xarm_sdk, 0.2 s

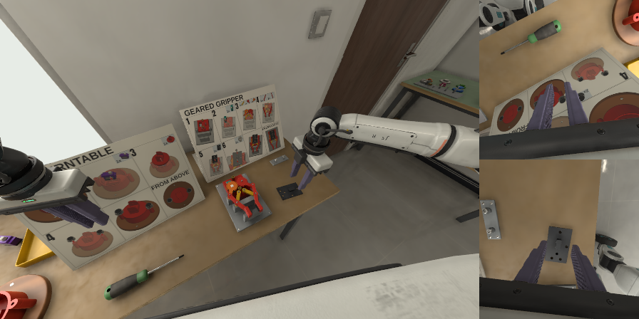R 439 -284 73, 0 0 -100, -99 -14 0, 47. L 355 312 171, 0 0 -100, -3 100 0, 21. Base. Head -10 49. Camera 147 -14 569, 65 -12 -75, -17 -98 0
right.set_servo_cartesian([438.5, -284.1, 73.1, 180.0, -0.1, -82.0])
right.set_gripper_position(312)
left.set_servo_cartesian([355.3, 312.0, 170.8, -179.7, -0.1, -178.1])
left.set_gripper_position(140)
base.move(0.0, 0.0, 0.0)
head.move(-10.0, 48.6)

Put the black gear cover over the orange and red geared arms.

right.set_servo_cartesian([437.6, -277.9, 45.1, 180.0, -0.1, -82.0])
right.set_gripper_position(186)
left.set_servo_cartesian([355.6, 311.9, 170.7, -179.8, -0.2, -178.1])
